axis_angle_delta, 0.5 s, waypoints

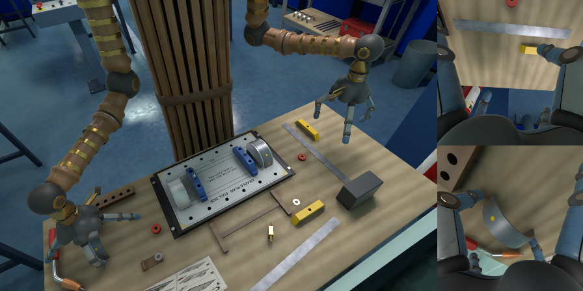R 492 -454 24, 0 0 -100, 97 25 0, 149, tips 0 -85 179, 146 0 157, 0 84 179, -146 0 157. L 300 523 153, 0 0 -100, -43 -90 0, 150, tips 0 85 179, 146 0 158, 0 -85 179, -146 0 158. Base. Camera 885 -69 813, -65 11 -75, 23 97 -6

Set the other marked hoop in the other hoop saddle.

right position: 0.2 0.3 -0.5; rotation: 0.70 0.08 0.71 0.7; gripper: 15.0; thumb: 0.0 0.0 0.0; index: 0.0 0.0 0.0; middle: 0.0 0.0 0.0; ring: 0.1 0.0 0.1
left position: 0.0 0.0 0.0; rotation: -0.90 -0.07 -0.42 0.1; gripper: 15.0; thumb: 0.0 0.0 0.0; index: 0.0 0.0 0.0; middle: 0.0 0.0 0.0; ring: 0.0 0.0 0.0
base: 0.0 0.0 0.0
